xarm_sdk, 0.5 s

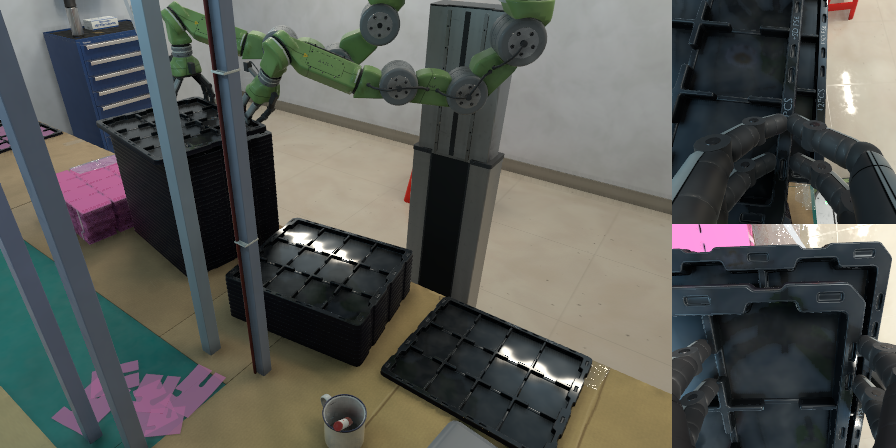R 408 -690 415, -1 0 -100, -99 16 1, 115, tips 18 -66 148, 18 65 147, -18 65 147, -18 -66 147. L 396 -427 424, -5 -57 -82, -100 8 0, 0, tips 18 8 146, 18 -5 146, -18 -13 146, -18 13 146. Camera 1340 605 909, -67 -52 -53, -61 79 -1
right.set_servo_cartesian([408.0, -690.0, 414.6, 179.7, 0.1, -99.3])
right.set_gripper_position(774)
right.move_thumb(18.3, -65.9, 147.8)
right.move_index(18.4, 64.9, 147.3)
right.move_middle(-18.4, 65.0, 147.3)
right.move_ring(-18.4, -65.7, 147.2)
left.set_servo_cartesian([396.4, -426.9, 424.0, 180.0, -34.8, -94.7])
left.set_gripper_position(0)
left.move_thumb(18.5, 8.3, 146.1)
left.move_index(18.4, -4.6, 146.1)
left.move_middle(-18.4, -13.0, 146.3)
left.move_ring(-18.4, 12.6, 146.3)

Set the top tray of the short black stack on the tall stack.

right.set_servo_cartesian([367.9, -716.3, 397.7, 180.0, 0.2, -99.5])
right.set_gripper_position(673)
right.move_thumb(18.4, -31.8, 149.7)
right.move_index(18.4, 10.0, 145.2)
right.move_middle(-18.4, 10.1, 145.2)
right.move_ring(-18.4, -10.3, 144.7)
left.set_servo_cartesian([355.0, -453.7, 406.7, 180.0, -34.7, -94.7])
left.move_thumb(18.5, 5.8, 145.1)
left.move_index(18.4, -0.3, 144.4)
left.move_middle(-18.4, -7.2, 144.2)
left.move_ring(-18.4, 7.1, 144.4)
